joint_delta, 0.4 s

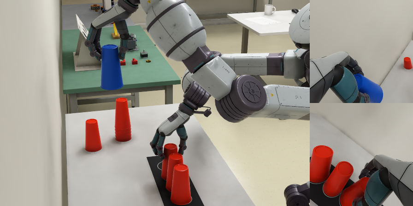R joints 120 21 -86 108 -129 77 -114, 722 150 113, 1 0 -100, 92 39 1, 59, tips 22 16 153, 30 94 155, 5 95 155. L joints 138 33 -48 62 63 -101 13, 909 301 558, 0 0 -100, -99 14 0, 51, tips 21 -20 153, 30 -91 154, 6 -91 154. Torso joints 271. Base. Camera 657 1653 964, 7 -92 -39, -100 -7 -2

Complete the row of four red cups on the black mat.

R524499518501531517491533t500483500i499521499m500519499 L500500500501500500500485t500494500i500502500m500503499 B500500500
